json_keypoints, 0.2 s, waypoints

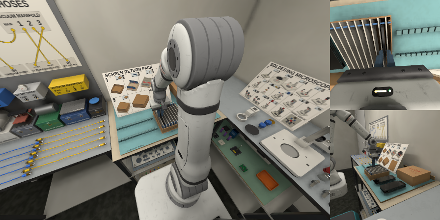R 437 -35 83, 0 0 -100, 0 100 0, 10. Base. Head -23 46. Camera -2 119 612, 64 -27 -72, -39 -92 0
{"arm": {"points": [437.7, -35.2, 202.7, 437.4, -49.7, 82.7, 437.4, -20.1, 82.8]}, "base": [0.0, 0.0, 0.000], "head": [-0.399, 0.809]}

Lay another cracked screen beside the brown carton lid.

{"arm": {"points": [437.6, -35.2, 217.6, 437.4, -49.8, 97.5, 437.5, -20.0, 97.6]}}
